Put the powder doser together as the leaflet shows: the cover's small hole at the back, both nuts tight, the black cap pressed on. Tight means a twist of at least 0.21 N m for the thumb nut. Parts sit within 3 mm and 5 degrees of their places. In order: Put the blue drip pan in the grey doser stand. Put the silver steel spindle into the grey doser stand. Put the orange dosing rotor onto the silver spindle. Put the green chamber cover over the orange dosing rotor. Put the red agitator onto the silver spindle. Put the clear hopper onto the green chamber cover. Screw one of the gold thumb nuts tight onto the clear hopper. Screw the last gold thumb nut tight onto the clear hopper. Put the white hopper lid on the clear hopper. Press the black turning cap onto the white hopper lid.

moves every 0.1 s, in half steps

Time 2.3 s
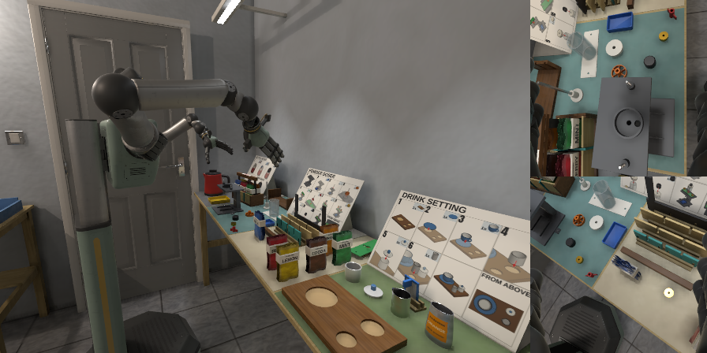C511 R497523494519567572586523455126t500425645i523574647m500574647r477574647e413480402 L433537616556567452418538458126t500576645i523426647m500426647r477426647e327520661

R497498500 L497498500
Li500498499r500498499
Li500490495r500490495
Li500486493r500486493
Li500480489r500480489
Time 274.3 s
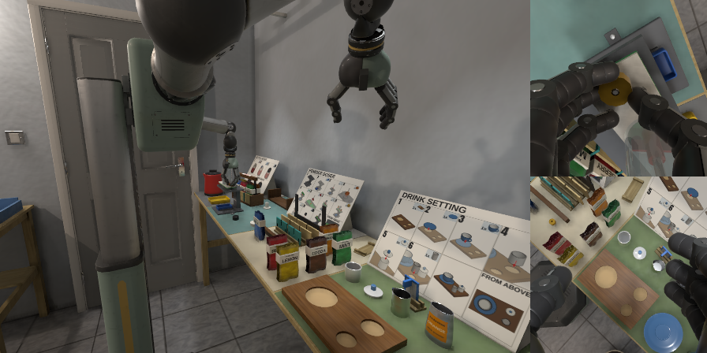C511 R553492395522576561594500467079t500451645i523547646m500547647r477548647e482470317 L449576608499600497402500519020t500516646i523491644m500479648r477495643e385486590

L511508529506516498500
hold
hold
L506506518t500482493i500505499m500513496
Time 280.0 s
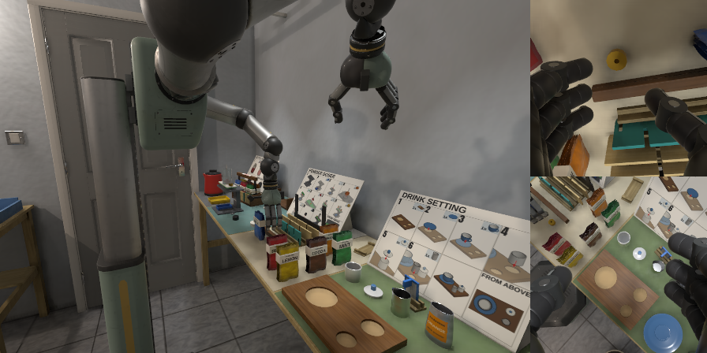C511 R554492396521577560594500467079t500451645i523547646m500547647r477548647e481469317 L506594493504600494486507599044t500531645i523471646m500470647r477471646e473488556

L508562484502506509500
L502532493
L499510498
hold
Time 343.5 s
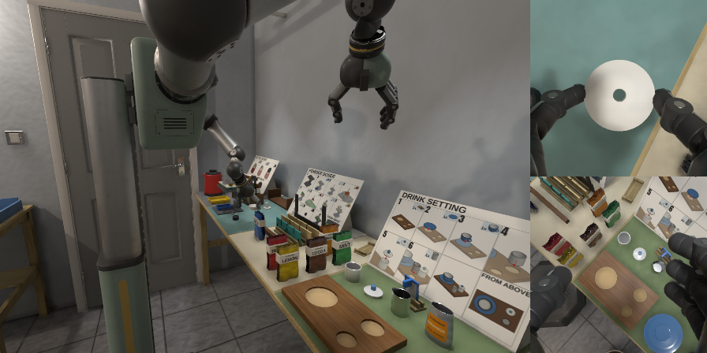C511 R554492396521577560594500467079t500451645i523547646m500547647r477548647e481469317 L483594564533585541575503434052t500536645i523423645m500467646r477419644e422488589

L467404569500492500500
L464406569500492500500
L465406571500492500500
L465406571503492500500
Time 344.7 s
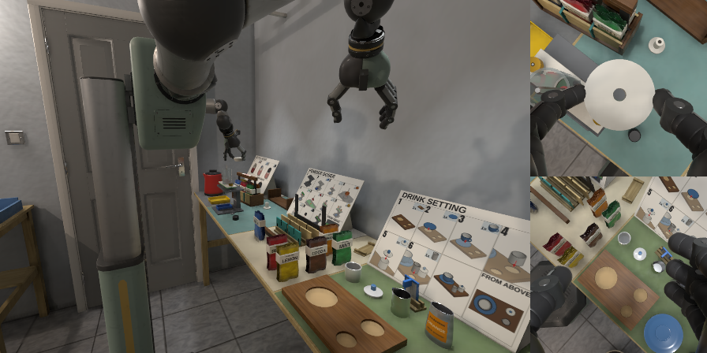C511 R554492396522577560594500467079t500451645i523547646m500547647r477548647e481469317 L459539614524585547587503451052t500536645i523423645m500467646r477419644e370467587

L445500608501486502500
Re502500503 L449514600503488500500e476510488
L459520580502490499500
L470520557502492499500
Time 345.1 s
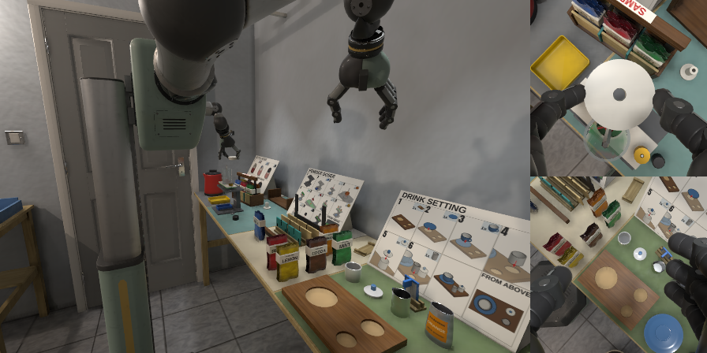C511 R554492396521577560594500467079t500451645i523547646m500547647r477548647e482469317 L449541636520585549591503458052t500536645i523423645m500467646r477419644e364469584

L483512527
L493502508
hold
hold
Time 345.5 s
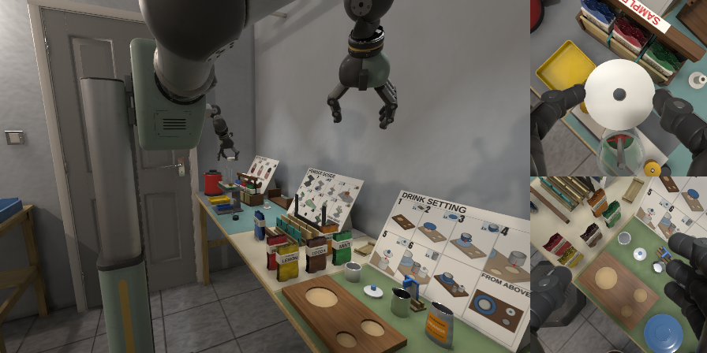C511 R554492396522577560594500467079t500451645i523547646m500547647r477548647e482469317 L447543640519585550592503460052t500536645i523423645m500467646r477419644e363468584

hold
hold
L500500497
hold
hold
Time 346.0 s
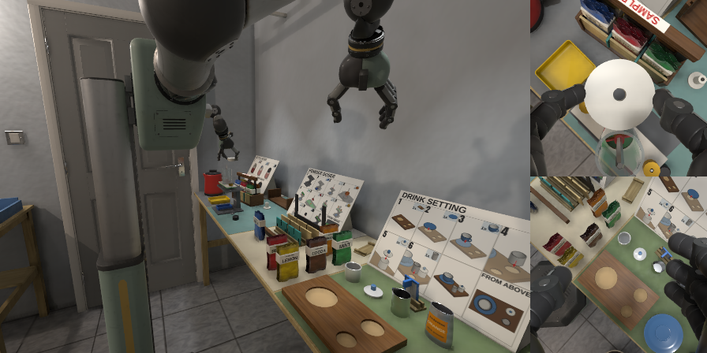C511 R554492396522577560594500467079t500451645i523547646m500547647r477548647e482469317 L447543640519585550592503460052t500536645i523423645m500467646r477419644e363468584

hold
L491500474
L480502450
L476504441
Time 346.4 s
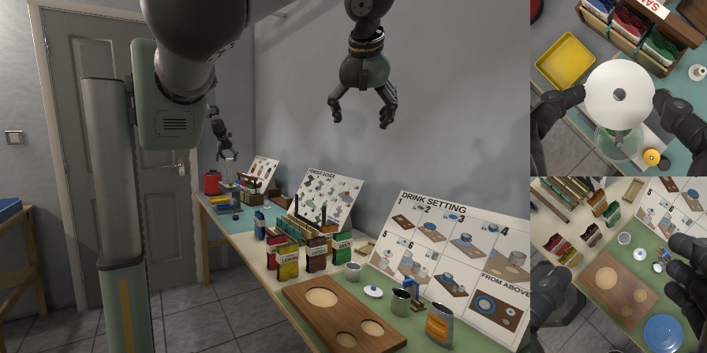C511 R554492396521577560594500467079t500451645i523547646m500547647r477548647e482469317 L445544633519584550592503460052t500536645i523423645m500467646r477419644e361469582

L479504441497500500500
L482508449e479510488
L485512459e484512489
L491516477e489502496
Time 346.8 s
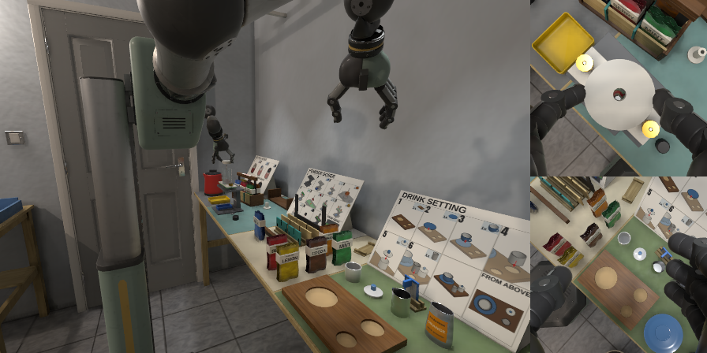C511 R554492396522577560594500467079t500451645i523547646m500547647r477548647e481469317 L442545623519585549592503460052t500536645i523423645m500467646r477419644e356470579

L494520492
L497516500
L497518500
L499520498
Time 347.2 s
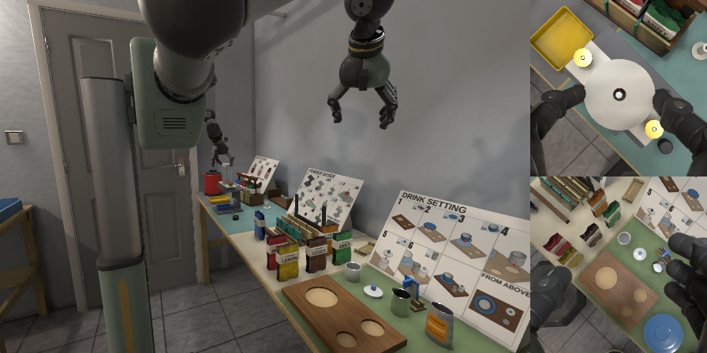C511 R554492396521577560594500467079t500451645i523547646m500547647r477548647e481469317 L441551623519585549592503460052t500536645i523423645m500467646r477419644e356470579

L499520498
L499512498
hold
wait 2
L496500501
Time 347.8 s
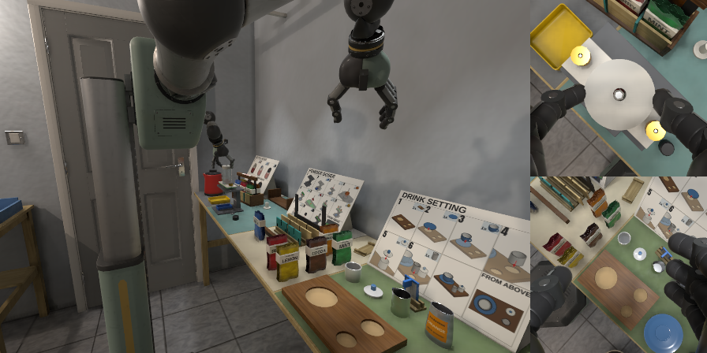C511 R554492396522577560594500467079t500451645i523547646m500547647r477548647e481469317 L441553622519585549592503460052t500536645i523423645m500467646r477419644e357470580

L497502502498502501500
L497506502
L498506501498500501500
Lt500484497m500523494
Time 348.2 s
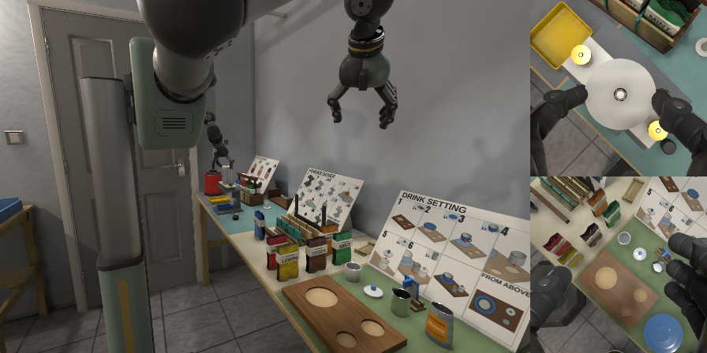C511 R554492396522577560594500467079t500451645i523547646m500547647r477548647e481469317 L441554623518586548591503459049t500535645i523423645m500469646r477419644e357469580

L498502501
hold
hold
Lt500487498m500519496
L497504502t500495499m500507499
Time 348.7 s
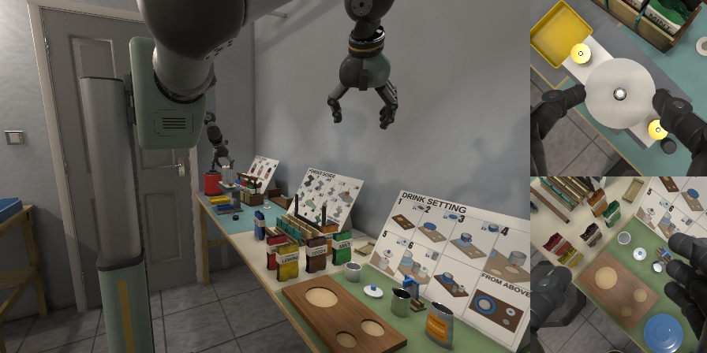C511 R554492396522577560594500467079t500451645i523547646m500547647r477548647e481469317 L441554622518586548591503459051t500536645i523423645m500467646r477419644e357469580

Lt500500499m500501500
L497500502t500501500m500499500
L497490500
L496474495t500501500
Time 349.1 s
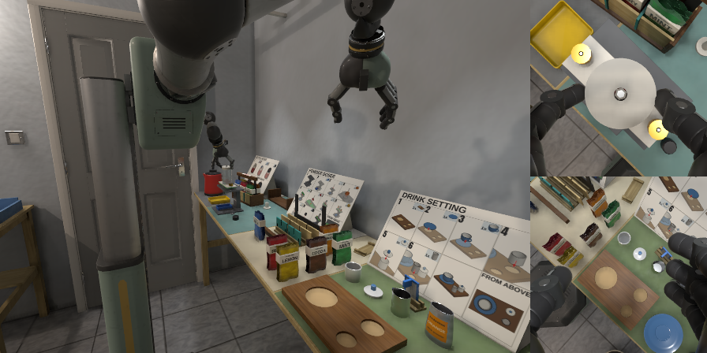C511 R554492396521577560594500467079t500451645i523547646m500547647r477548647e481469317 L441554622518586548591503459055t500538645i523423645m500465646r477419644e357469580

L492452486t500502500i500497499m500497500r500497499
L488436474t500506500i500490495m500493500r500491495
L486442468t500509500i500487493m500489500r500486491
L489456471t500509500i500486492m500490500r500489492
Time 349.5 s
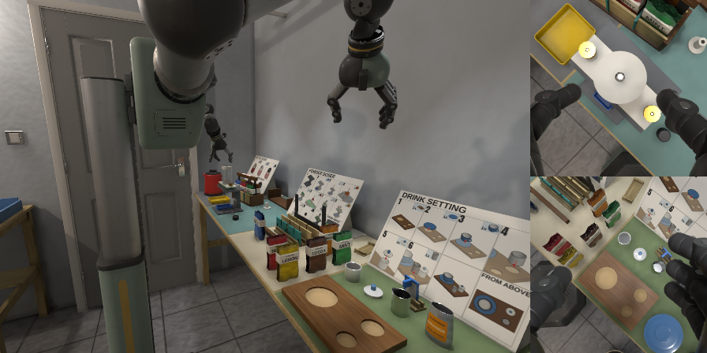C511 R554492396522577560594500467079t500451645i523547646m500547647r477548647e481469317 L439544619519586548591503459063t500541645i523417642m500461647r477413641e353469577

L494476485t500506500i500489493r500492494
L498492497i500491494
Li500492494r500495496
Li500493495
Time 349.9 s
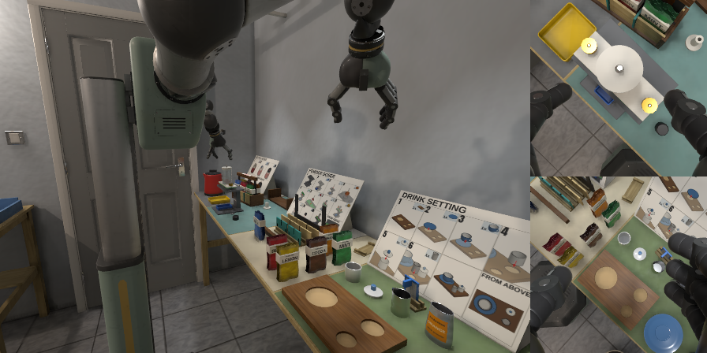C511 R554492396521577560594500467079t500451645i523547646m500547647r477548647e481469317 L438539616518586548591503459077t500548645i523402633m500453646r477406636e353469577

L499500496t500498500m500502500r500492493
L509506476t500494500m500506500
L522516452502502499500t500491500m500509500
L535540432t500490500m500511500
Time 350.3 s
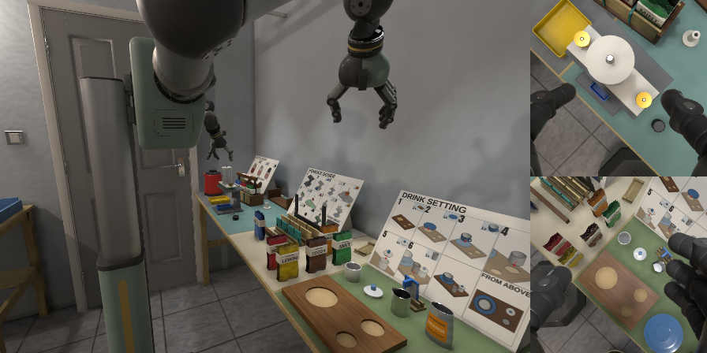C511 R553492396522577560594500467079t500451645i523547646m500547647r477548647e481469317 L441541611519586548591503459068t500544645i523397629m500458646r477402633e356468579

L542562422t500496500m500505500
L542580422500502500500t500496500m500505500
L538590427t500499500m500501500
L535596429502502499500t500495499i500501501m500507499r500497497
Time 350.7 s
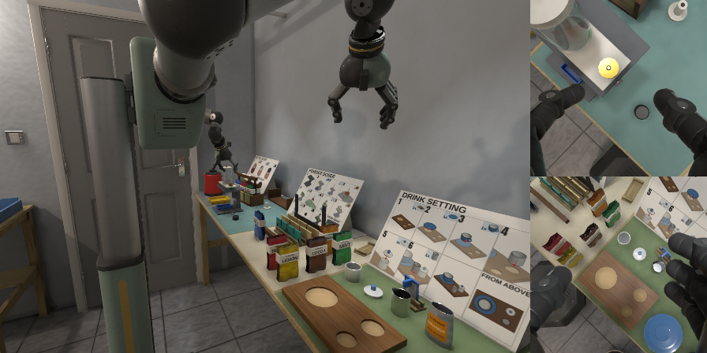C511 R554492396522577560594500467079t500451645i523547646m500547647r477548647e481469317 L450558595519585548591504458056t500539645i523397629m500465647r477401633e374469588

L532596432t500499500i500500499m500501500r500496496
L528600440502502499500t500499500i500500499m500501500
L523606451t500493500i500502501m500509499r500497498
L513614468t500499500i500499499m500499500r500496496
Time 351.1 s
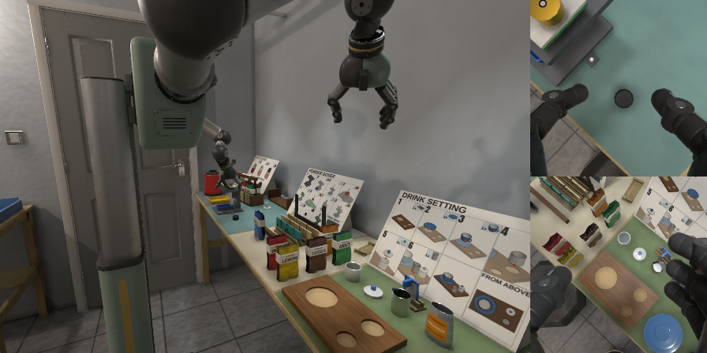C511 R554492396522577560594500467079t500451645i523547646m500547647r477548647e481469317 L456577583520585550590504457052t500537645i523398629m500467646r477402633e396479593

L504616485t500499500i500499500
L498594494499502498500i500499500m500495501
L499566498
L498532501i500501500
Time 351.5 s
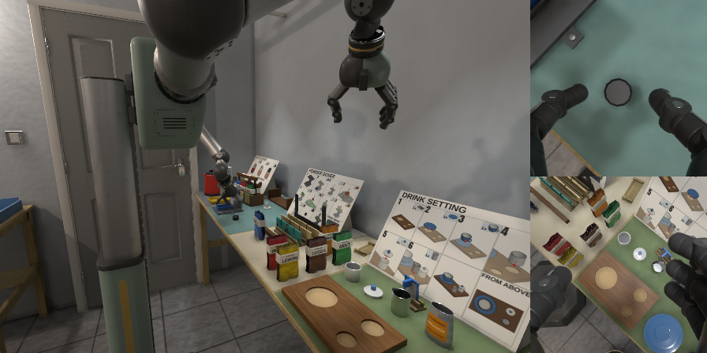C511 R554492396522577560594500467079t500451645i523547646m500547647r477548647e481469317 L458601580520585550590504457051t500535645i523397629m500466647r477398629e403488591

hold
Li500499499
L499498498i500498498
L497502500500502500500
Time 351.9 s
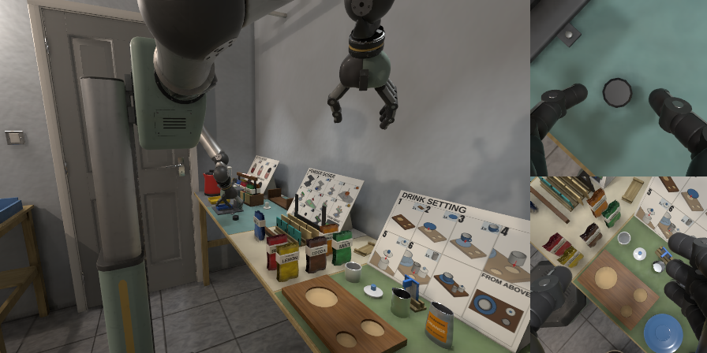C511 R554492396522577560594500467079t500451645i523547646m500547647r477548647e481469317 L458603580521585549590503457051t500535645i523400632m500466647r477398629e403488591

L498510501500510500500i500496497
L497520502500518500500
L497534502498526501500i500497497e487502500
L498542504499530498500i500499499e485512496
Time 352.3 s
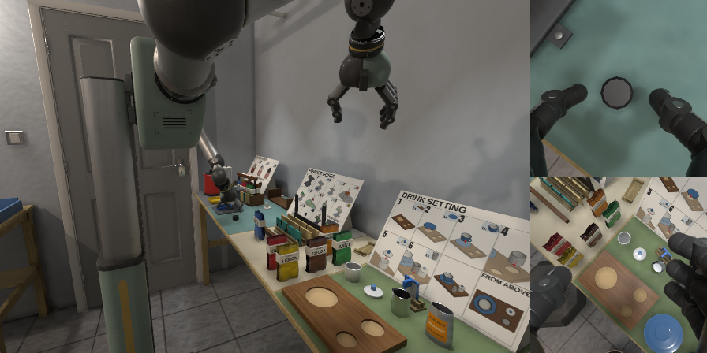C511 R554492396521577560594500467079t500451645i523547646m500547647r477548647e481469317 L458607580526585546584504446051t500535645i523398629m500466647r477398629e402488591

L496540505500524497500e491520494
L497534502500514497500
L499532498
L499528498
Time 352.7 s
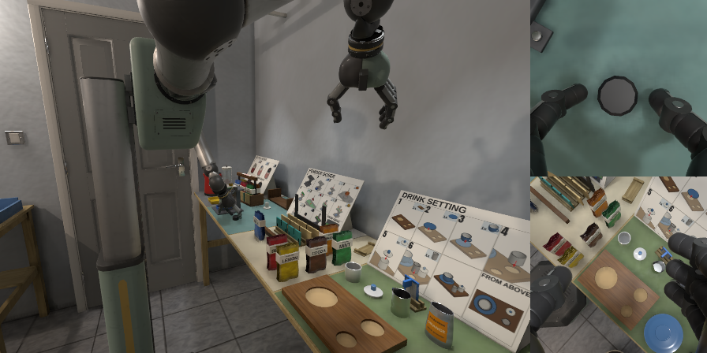C511 R554492396522577560594500467079t500451645i523547646m500547647r477548647e481469317 L458616580532585543577503436051t500535645i523397629m500466647r477398629e402492590

L497516500
hold
hold
hold
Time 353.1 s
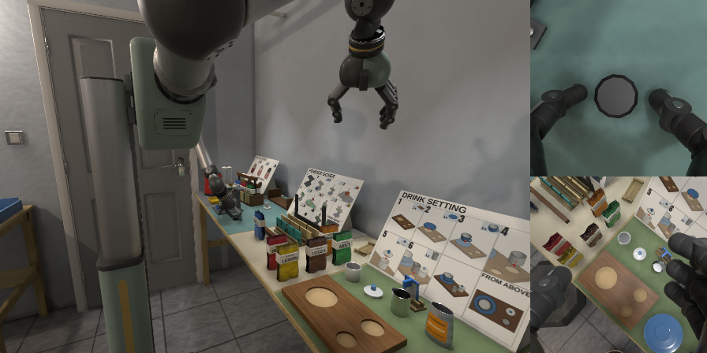C511 R554492396522577560594500467079t500451645i523547646m500547647r477548647e481469317 L458617580532584543577503436051t500535645i523397629m500466647r477398629e403493590

L496502501t500499501m500502500
Lt500495501m500506500
Lt500492500m500509500
L494502502t500489500m500511500
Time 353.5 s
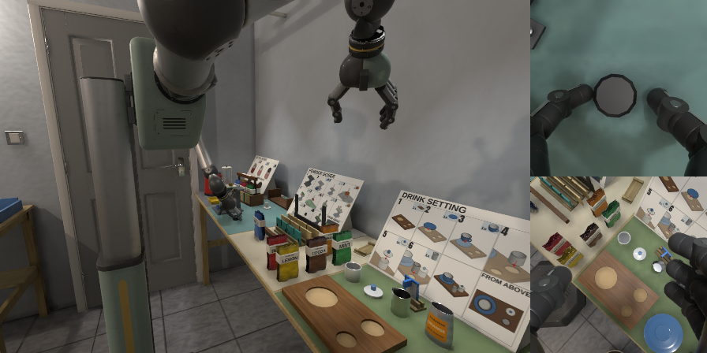C511 R554492396522577560594500467079t500451645i523547646m500547647r477548647e481469317 L458617580533584542577502436042t500532645i523397629m500472647r477398629e403493590

Lt500487500m500511500
Lt500488500m500506500
Lt500498499m500502499
Lt500496498i500502502m500507497r500501502
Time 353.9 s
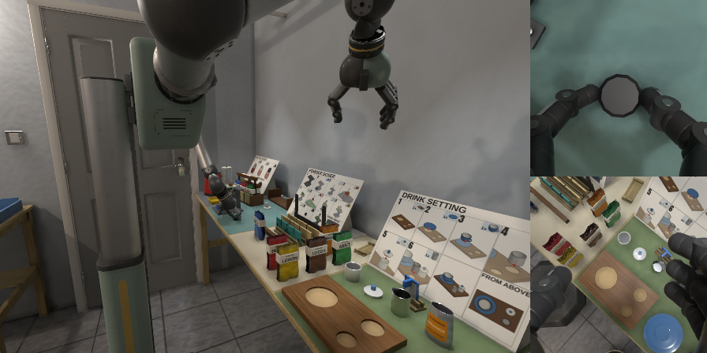C511 R554492396521577560594500467079t500451645i523547646m500547647r477548647e481469317 L458617580533584542577502436033t500527646i523397629m500477647r477398629e403493590

Lt500493497i500506505m500513495r500504503
Lt500491497r500506505
Lt500488497i500506505m500514496r500506505
Lt500480493i500506505m500525490r500506505
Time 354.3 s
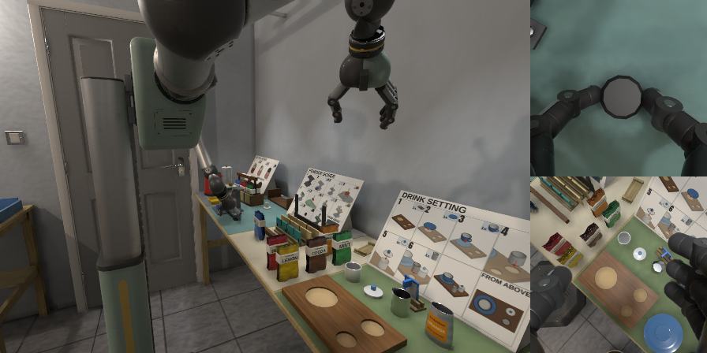C511 R554492396521577560594500467079t500451645i523547646m500547647r477548647e481469317 L458617580533584543577502436030t500528645i523403634m500479646r477403634e403493590

L496498501t500472489i500506505m500536482r500506505
L496480498i500506505r500507505
L503456490t500476491m500533484r500507504
L513434463t500483494i500504502m500525490r500507504
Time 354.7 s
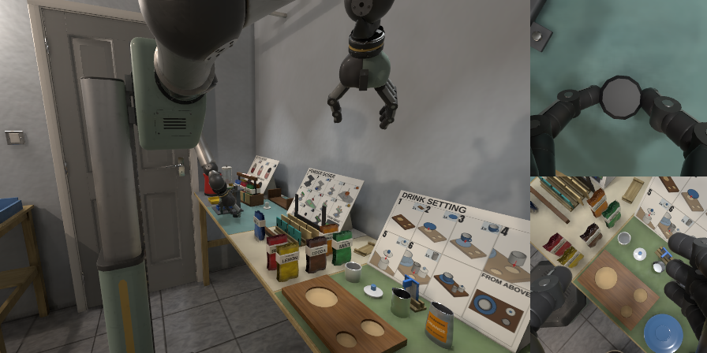C511 R554492396521577560594500467079t500451645i523547646m500547647r477548647e481469317 L458611579532585543577503436029t500526645i523410640m500480646r477412640e401491590

L519426441t500488497i500503502m500517495r500507504
L515448457t500487496i500504502m500519493r500507504
Lt500484495i500504502m500524491r500507504
Lt500485495m500522491
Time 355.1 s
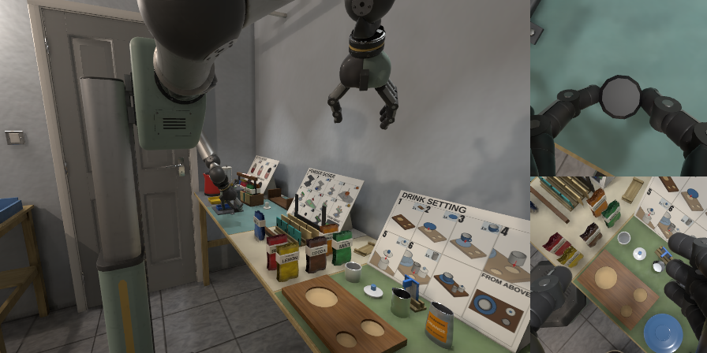C511 R554492396521577560594500467079t500451645i523547646m500547647r477548647e481469317 L461603571532585543577503436029t500526645i523415642m500479646r477420644e399488591

Lt500488497i500504502m500518494r500503501
Li500504502
Li500504502r500501500
hold
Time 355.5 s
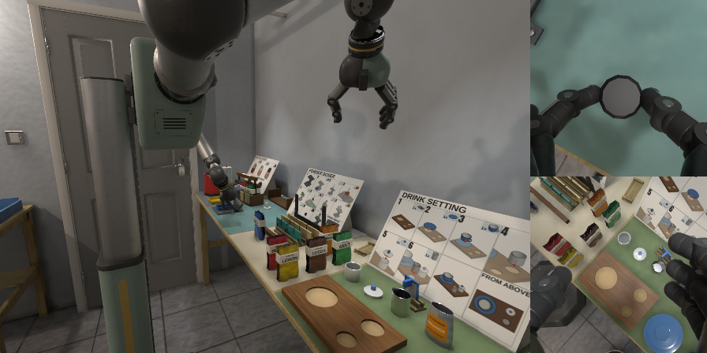C511 R554492396521577560594500467079t500451645i523547646m500547647r477548647e481469317 L461603571532585543577503436030t500526645i523419644m500479646r477422645e399488591

L496500498
hold
hold
hold
L497474502
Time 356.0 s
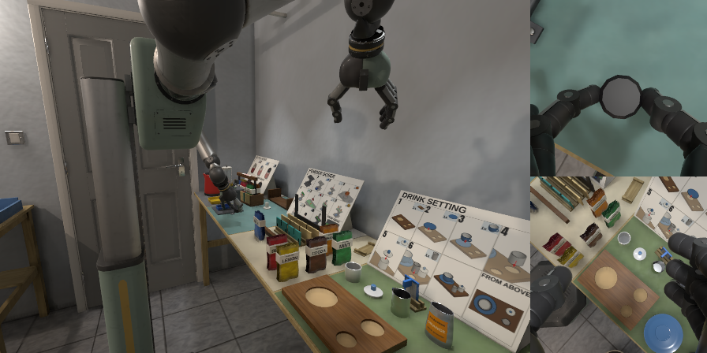C511 R554492396522577560594500467079t500451645i523547646m500547647r477548647e481469317 L461603571532585543577503436030t500526645i523420644m500479646r477422645e399488591

L496446505
L495416506
L493396510500498500500
L483392527t500486496i500502500m500520493
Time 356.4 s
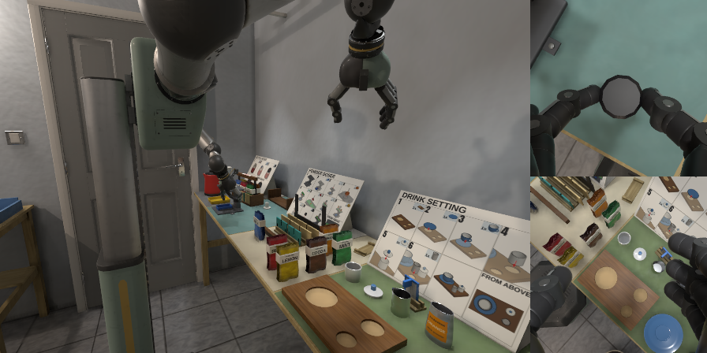C511 R554492396521577560594500467079t500451645i523547646m500547647r477548647e481469317 L460586572532585543577503437030t500526645i523420644m500479646r477422645e390480591

L474400546501496502500t500484494m500524490
L468406558t500481493i500501500m500527488
L465408563500494500500t500479492m500531485
L461410566500494500500t500477491m500534483
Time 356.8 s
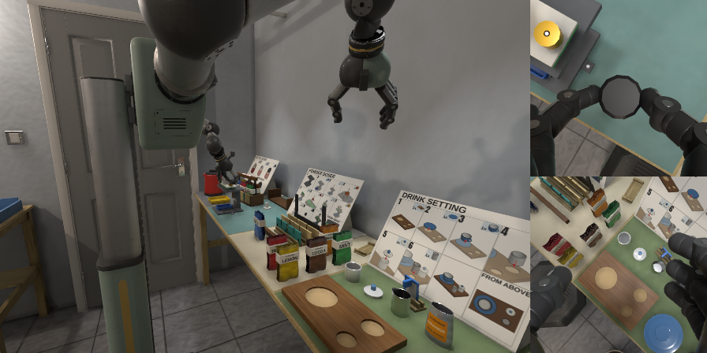C511 R554492396521577560594500467079t500451645i523547646m500547647r477548647e481469317 L454565584531585544579503439029t500526644i523422645m500479646r477422645e371470587

L461414566500494500500t500474489m500537480
L459420572500494500500t500477491i500501501m500534483r500501500e421484457
L457430579500494500500t500483494i500503501m500526489r500502501e428492453
L454442586500494500500t500488497m500520493r500502501e438498459
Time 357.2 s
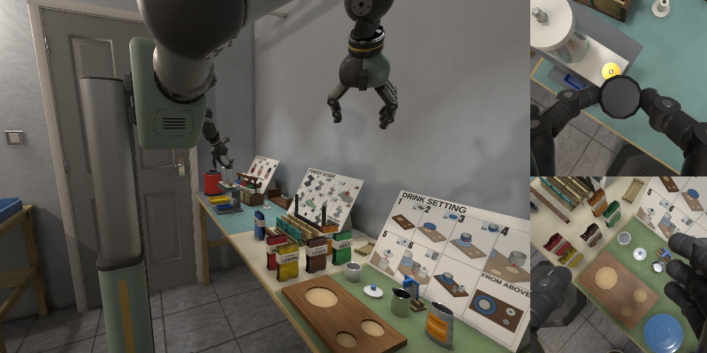C511 R554492396522577560594500467079t500451645i523547646m500547647r477548647e481469317 L445547600529585545582502442029t500525644i523423645m500479646r477423645e353466577

L451458588500494500500t500489497i500501500m500518494r500501500e450498462
L458484571500494500500i500499500e467502475
L468504551502496499500r500499500
L485508526
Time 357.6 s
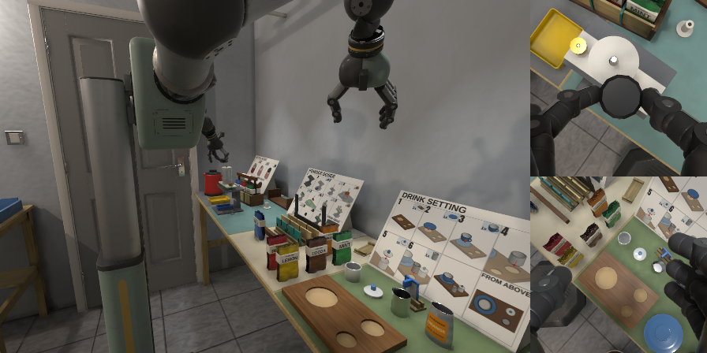C511 R554492396522577560594500467079t500451645i523547646m500547647r477548647e481469317 L437543615528585545584502445030t500526645i523423645m500479646r477424645e345466571

L495502506
hold
hold
hold
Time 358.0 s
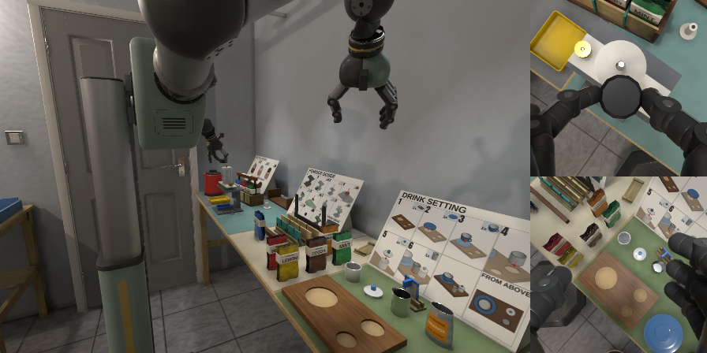C511 R554492396521577560594500467079t500451645i523547646m500547647r477548647e481469317 L436543616528584546584502445030t500526645i523423646m500479646r477423646e345466571

hold
L509504518
L518508534
L519514533
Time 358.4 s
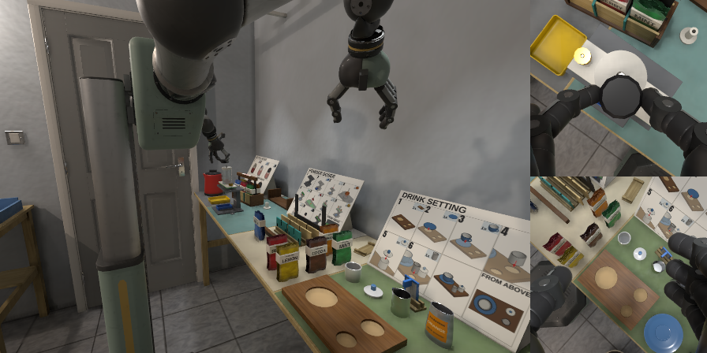C511 R553492396522577560594500467079t500451645i523547646m500547647r477548647e481469317 L439544620528584546584502445030t500526645i523423646m500479646r477423646e348466573

L512514523
L506514511
L500512500
L496510498
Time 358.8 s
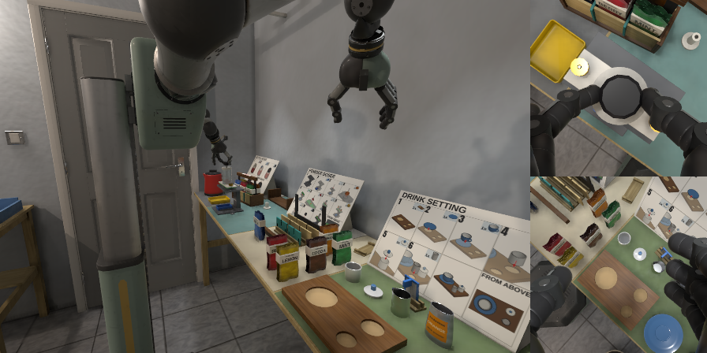C511 R554492396521577560594500467079t500451645i523547646m500547647r477548647e481469317 L441548623527585546584502445030t500526645i523423646m500479646r477423646e350466575

L496510498
L497508500
hold
hold
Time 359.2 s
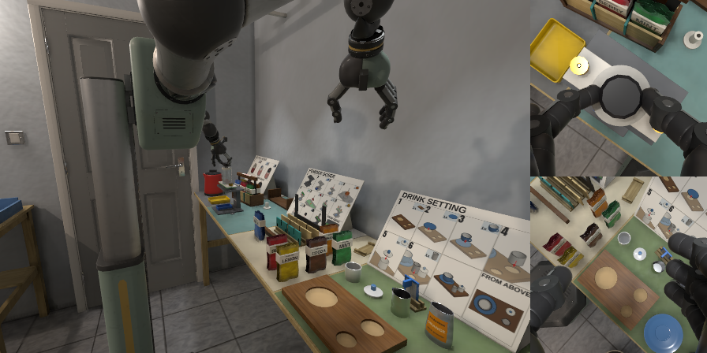C511 R554492396522577560594500467079t500451645i523547646m500547647r477548647e481469317 L440550623528584546584503445030t500526645i523423646m500479646r477423646e351466575

L499498498
hold
hold
L499496498
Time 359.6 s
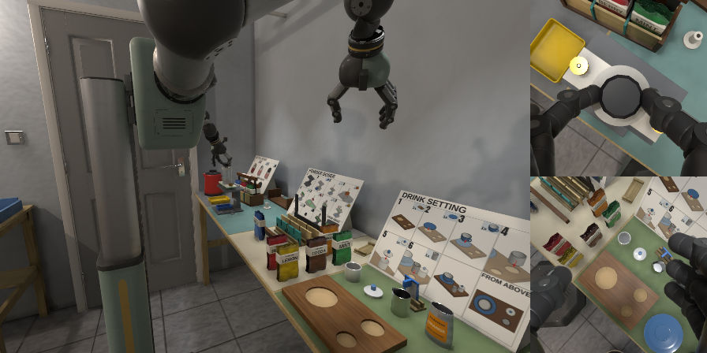C511 R554492396522577560594500467079t500451645i523547646m500547647r477548647e481469317 L440550623528584546584502445030t500526645i523423646m500479646r477423646e351466575

hold
hold
L499498498
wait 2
L499504498
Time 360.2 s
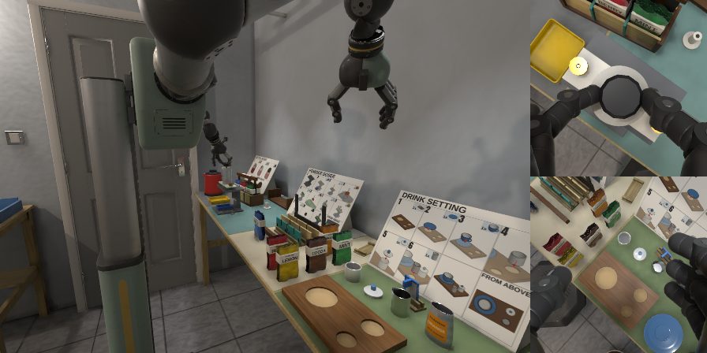C511 R554492396522577560594500467079t500451645i523547646m500547647r477548647e481469317 L441549623528584546584502445030t500526645i523423646m500479646r477423646e351466575

L499508498
L497508500499500498500
L497506500
L496510498t500485495i500499499m500522491r500499499
